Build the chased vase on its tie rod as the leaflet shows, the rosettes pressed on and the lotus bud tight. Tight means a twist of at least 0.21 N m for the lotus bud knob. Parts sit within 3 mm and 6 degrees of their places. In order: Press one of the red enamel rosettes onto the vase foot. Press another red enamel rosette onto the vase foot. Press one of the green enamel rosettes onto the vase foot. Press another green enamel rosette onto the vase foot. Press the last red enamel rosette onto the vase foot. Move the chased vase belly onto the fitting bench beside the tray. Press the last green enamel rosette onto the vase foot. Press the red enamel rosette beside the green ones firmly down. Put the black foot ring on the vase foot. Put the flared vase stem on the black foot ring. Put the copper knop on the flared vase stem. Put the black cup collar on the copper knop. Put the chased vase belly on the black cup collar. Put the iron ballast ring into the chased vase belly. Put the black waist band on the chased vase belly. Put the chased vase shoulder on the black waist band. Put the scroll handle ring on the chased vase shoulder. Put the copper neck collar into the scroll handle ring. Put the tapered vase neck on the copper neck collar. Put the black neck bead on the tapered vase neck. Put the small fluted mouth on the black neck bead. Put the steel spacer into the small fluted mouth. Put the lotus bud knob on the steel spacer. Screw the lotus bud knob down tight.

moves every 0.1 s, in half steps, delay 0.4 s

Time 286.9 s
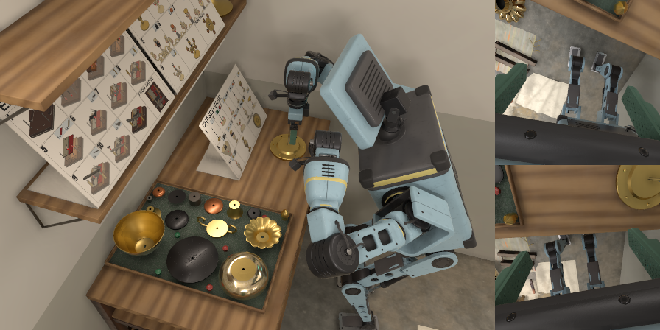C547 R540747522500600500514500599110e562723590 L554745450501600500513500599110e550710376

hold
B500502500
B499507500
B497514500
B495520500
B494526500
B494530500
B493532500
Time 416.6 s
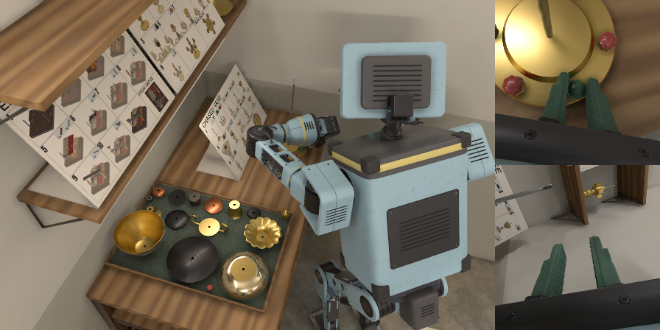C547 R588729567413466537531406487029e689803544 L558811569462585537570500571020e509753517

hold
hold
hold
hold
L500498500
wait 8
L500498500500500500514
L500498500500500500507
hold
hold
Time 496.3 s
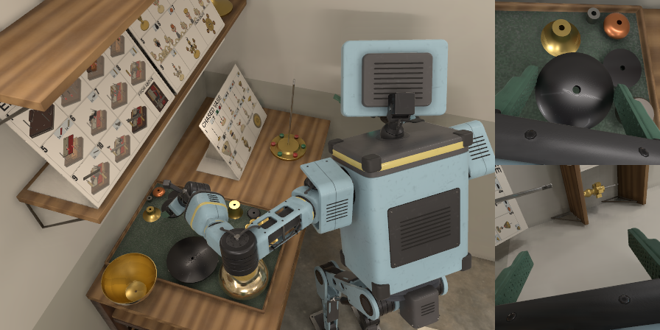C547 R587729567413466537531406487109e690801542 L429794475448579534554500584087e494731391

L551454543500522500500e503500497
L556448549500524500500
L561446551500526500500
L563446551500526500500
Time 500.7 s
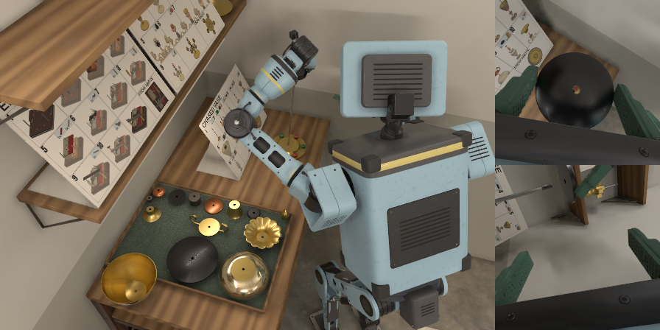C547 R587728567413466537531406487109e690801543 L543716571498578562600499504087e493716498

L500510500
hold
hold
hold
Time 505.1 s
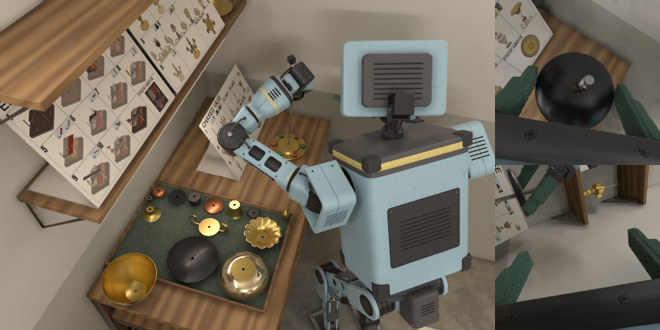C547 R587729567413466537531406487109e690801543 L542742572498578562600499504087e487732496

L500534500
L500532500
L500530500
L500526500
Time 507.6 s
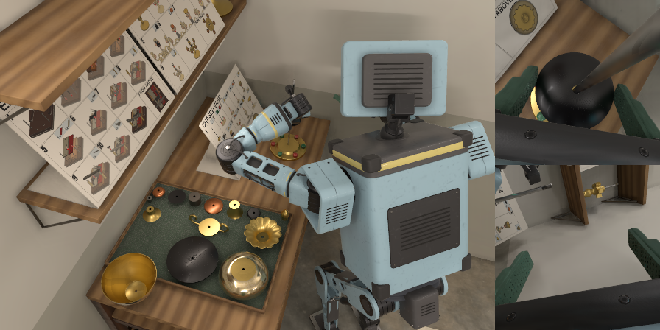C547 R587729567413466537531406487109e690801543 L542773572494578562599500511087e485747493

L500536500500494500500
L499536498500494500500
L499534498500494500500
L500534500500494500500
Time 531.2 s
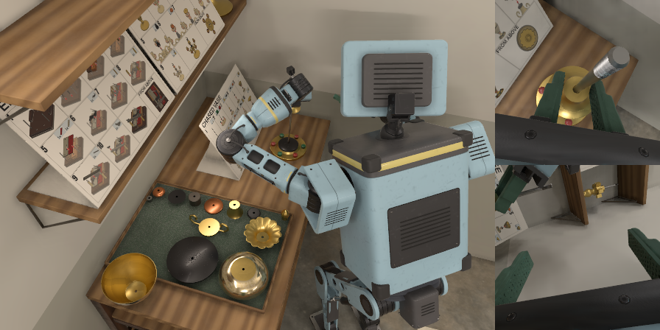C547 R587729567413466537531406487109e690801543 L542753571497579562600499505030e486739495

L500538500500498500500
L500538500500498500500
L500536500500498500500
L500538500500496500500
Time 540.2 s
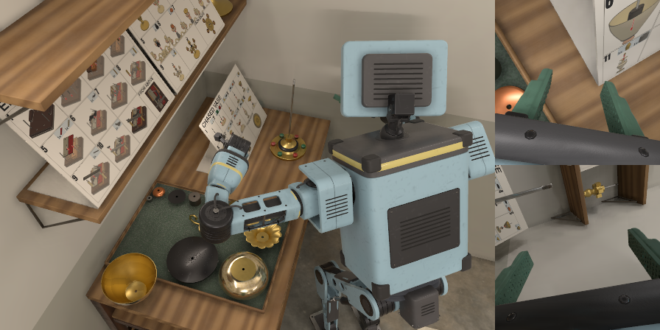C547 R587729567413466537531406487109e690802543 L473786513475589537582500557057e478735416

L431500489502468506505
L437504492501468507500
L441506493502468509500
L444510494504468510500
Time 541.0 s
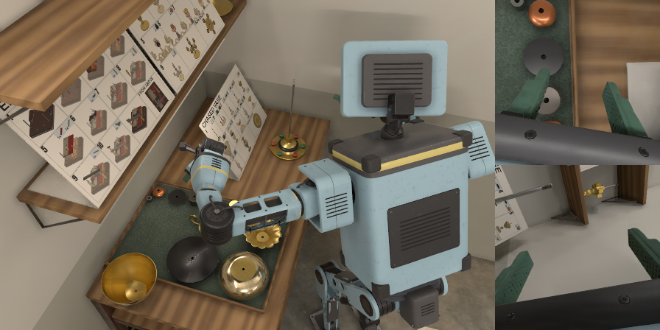C547 R587729567413466537531406487109e690802543 L441786506454586523546501589062e477735417

L449526497504468510500
L448528495502468509497
L451532498502472509500
L453540501
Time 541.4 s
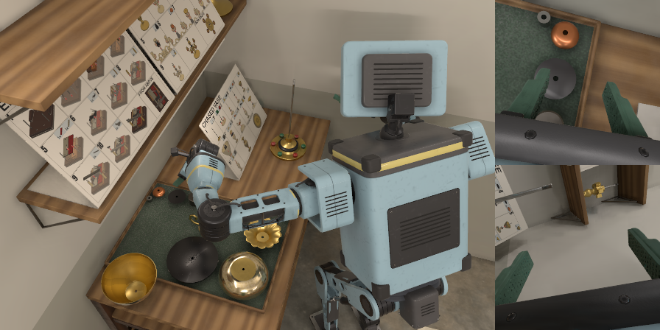C547 R587729567413466537531406487109e690802543 L430791505444582513523500597062e475738422

L459544502501496502500
L472536501
L483524502
L492510499
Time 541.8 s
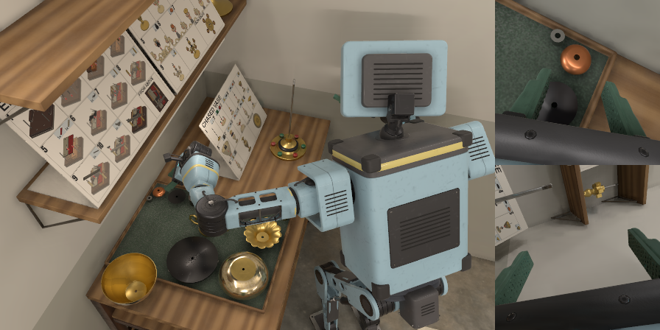C547 R587729567413466537531406487109e690802543 L419799504438579503505500600059e473743429

hold
hold
hold
L498502501
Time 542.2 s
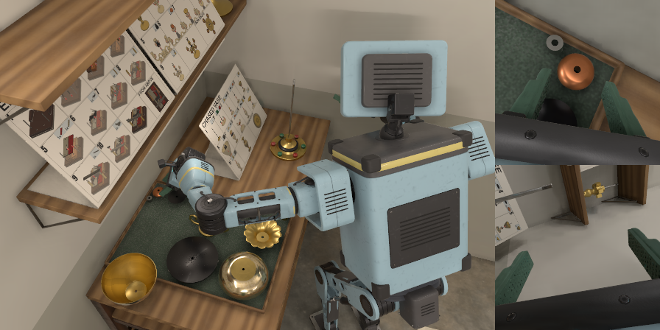C547 R587729567413466537531406487109e690802543 L415804505438579503504499600059e473745431

L496504501
L494506500
L493506498
L492506499498500501500
L492508499
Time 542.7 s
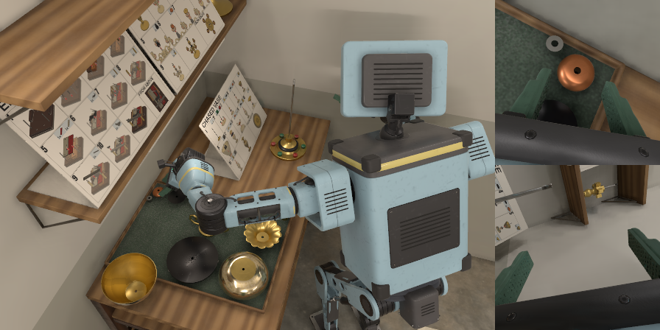C547 R587728567413466537531406487109e690802543 L414805505438579503504499600059e473745431

L493508501
L493508501
L492508499
L492508499
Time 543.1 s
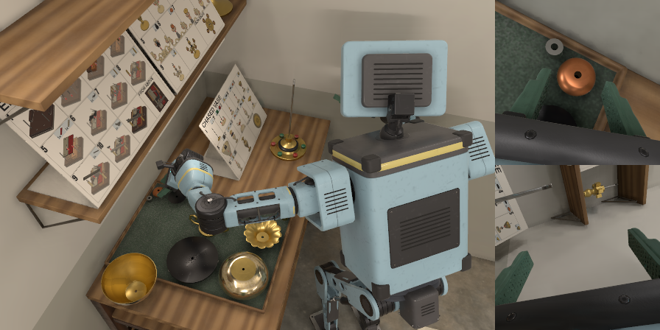C547 R587729567413466537531406487109e690802543 L413806504438578503504500600059e473746432

L493508501
L493510501
L494510500
L494508500
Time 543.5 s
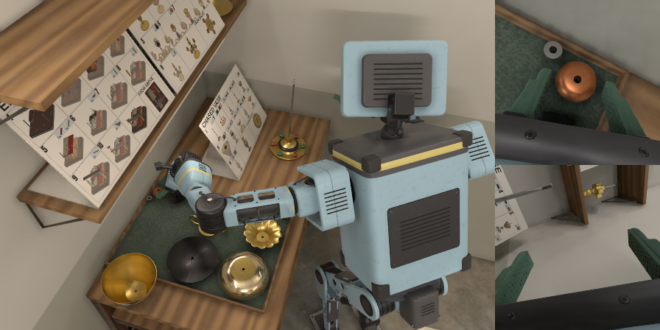C547 R587729567413466537531406487109e690802543 L411807504438578503504500600059e473746433

L494508500e498496504
L494506500
L496502501
hold
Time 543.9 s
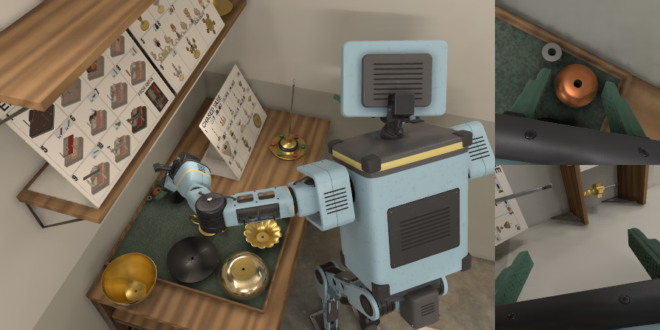C547 R587729567413466537531406487109e690802543 L409810504438578503504500600059e473747434

hold
hold
L500500500500500500460
L500500500500500500460
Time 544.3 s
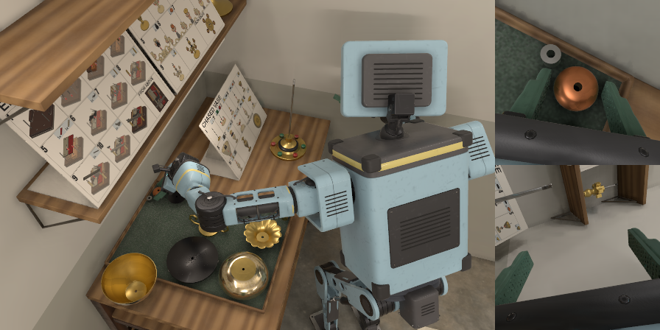C547 R587729567413466537531406487109e690801543 L409811505438578503504500600059e472747435

L500500500500500500460
L500500500500500500490
L500500500500500500490
L500500500500500500490
hold
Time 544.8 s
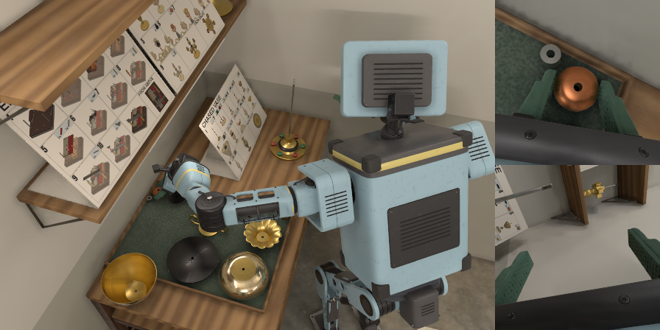C547 R587729567413466537531406487109e690801543 L409811505438578503504500600049e472747435

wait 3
L500494500
L502488499
L502480499
L502474499
L504470499
L507468499
L511466501
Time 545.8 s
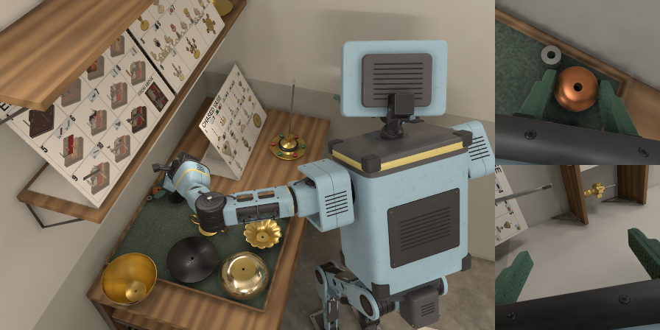C547 R587729567413466537531406487109e690801543 L409808504438578503504500600048e473746434

L514466501
L516472500
L514478498
L510484499
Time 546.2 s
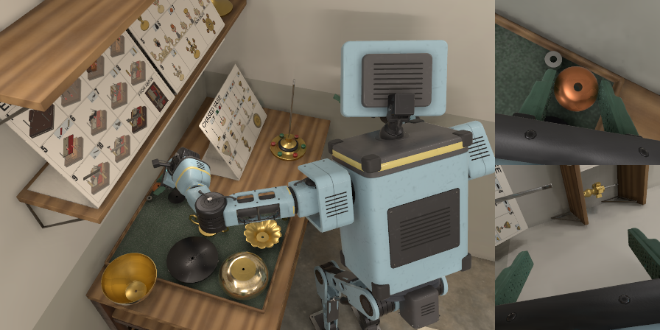C547 R587728567413466537531406487109e690801543 L410801504438578503504500600048e473744432

L506488500
L503494500
hold
hold
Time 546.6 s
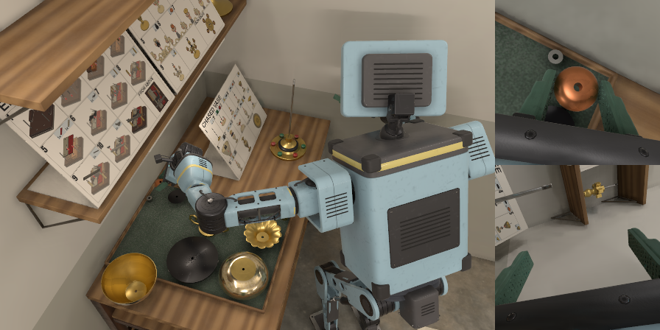C547 R587728567413466537531406487109e690801543 L413796504438578503504500600048e473743430

L506498498500504500500
L512496495500510500500
L518492490500516500500
L523490487500522500500
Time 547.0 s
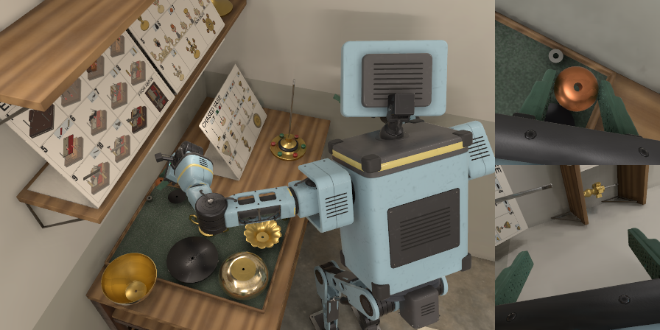C547 R587729567413466537531406487109e690801543 L414796504438578503504500600048e473743430

L532486485500526500500
L538482485500528500500
L538478488502530499500
L539478490502530499500
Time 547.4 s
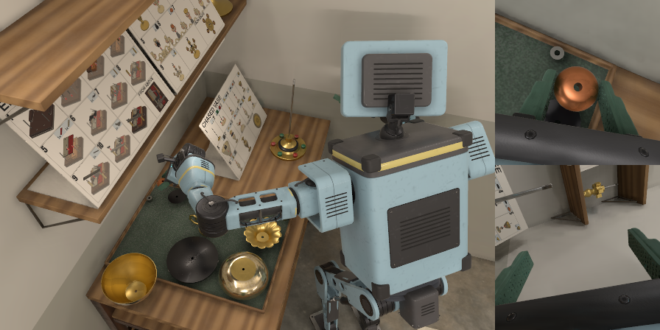C547 R587729567413466537531406487109e690801543 L417794503438578508513500599048e474741426

L540476491500530500500
L542476493500530500500
L543474494500530500500e522484459
L544472493499530498500
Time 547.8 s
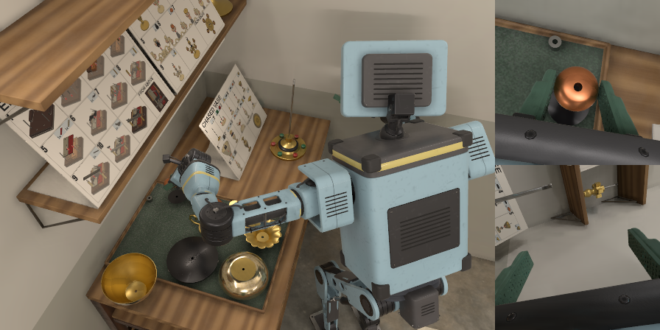C547 R587728567413466536531406487109e690801543 L426790499442578524537499593048e479734413

L546470494499532498500
L547470496500532500500
L548466497500530500500
L550466496502530499500
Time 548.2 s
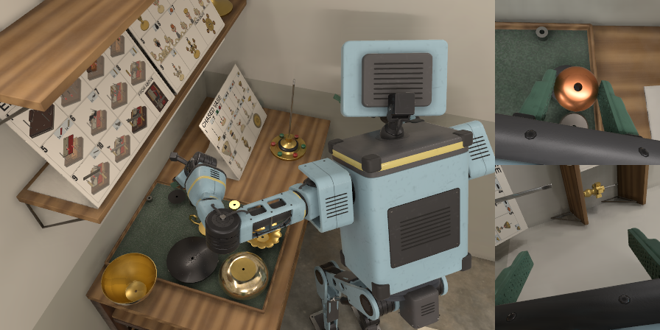C547 R587728567413466536532406487109e690801543 L434785498448578535555500584048e482730407

L551466495502530499500
L551466498500528500500
L553462506500524500500e515500484
L556458515499522498500
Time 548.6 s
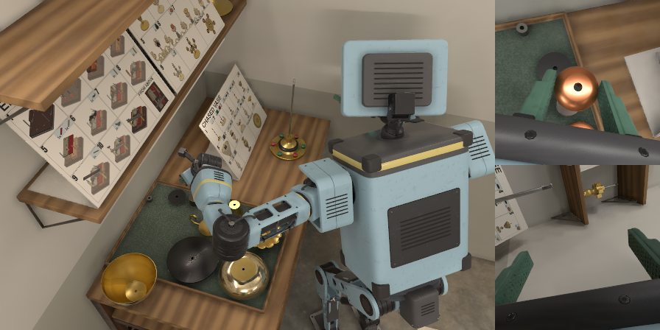C547 R587729567413466537531406487109e690801542 L444778497457578545573500568048e488726399

L559454528500522500500
L561452539500522500500
L566450551500522500500
L567448558500522500500
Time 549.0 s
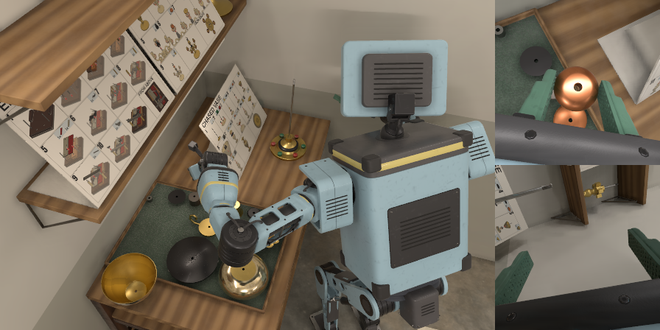C547 R587729567413466537531406487109e690802543 L458769498469578554586500551048e493725393

L570446561500522500500e452526564
L571446563502520499500
L571444563502520499500
L571446560500522500500
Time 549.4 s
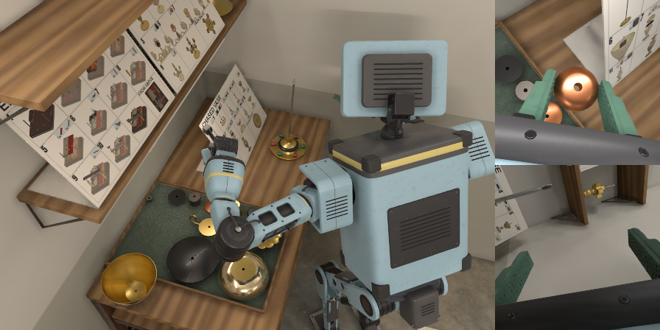C547 R587728567413466537531406487109e690802543 L472758509478578558593500536048e487726400

L570446556500520500500
L569446551500518500500
L568446547500514500500
L570442543500512500500e493506634
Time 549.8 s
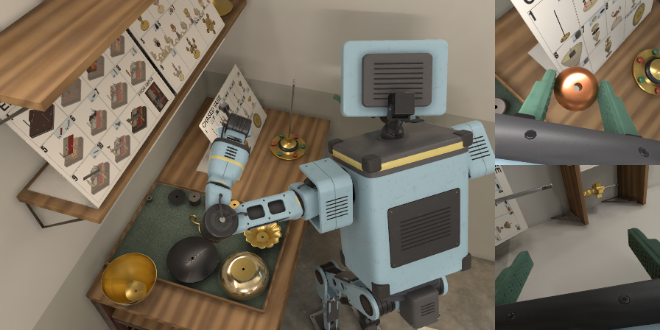C547 R587729567413466537531406487109e690801542 L487746522487578561598500521048e476734420

L571440541500510500500
L571438541500510500500
L571442541500512500500e517454592
Re500500500 L570448543500512500500e521440564
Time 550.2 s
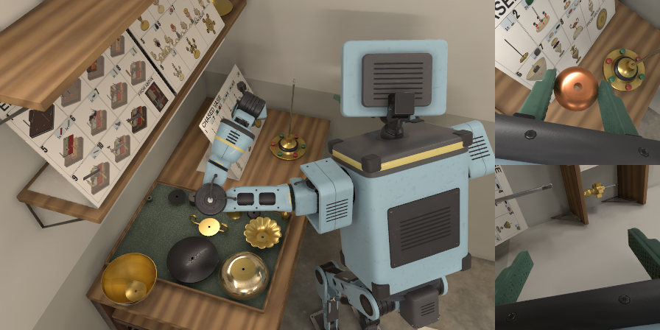C547 R587729567413466537531406487109e690801542 L502734532495579562600500509048e471740449

L567454543502510499500
L567466545502510499500e529456560
L562478552503508500500e528460550
L559488558501506502500
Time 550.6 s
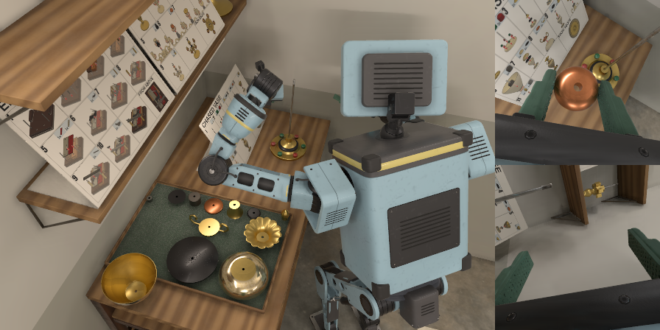C547 R587728567413466537531406487109e690801542 L517721541499579561600500501048e475730470

L557496567500502500500
L553502573502496499500
L544506568502494499500e538486552
L533508556
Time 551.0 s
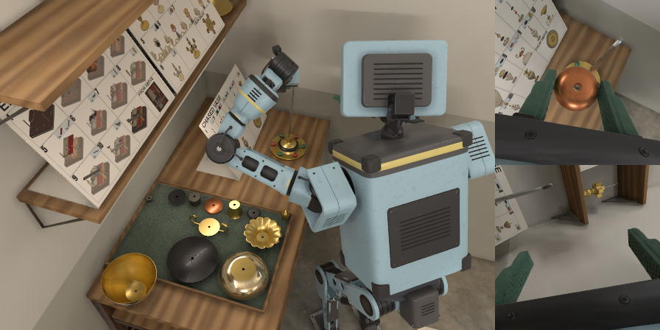C547 R587728567413466537531406487109e690802543 L531716552503579562600500495048e482722483

L523510541501498502500
L514512525
L506508513502498499500
hold
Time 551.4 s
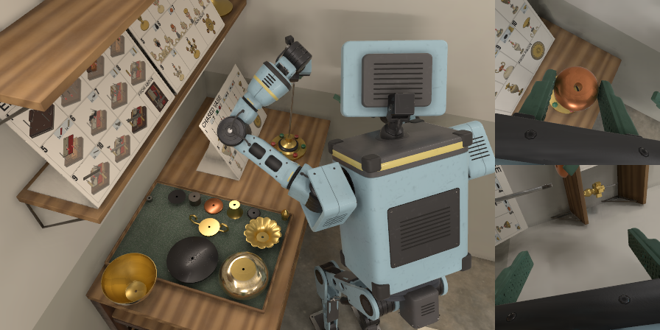C547 R587729567413466537531406487109e689802543 L541717567502579562600500498048e490719496

hold
hold
hold
L500502500
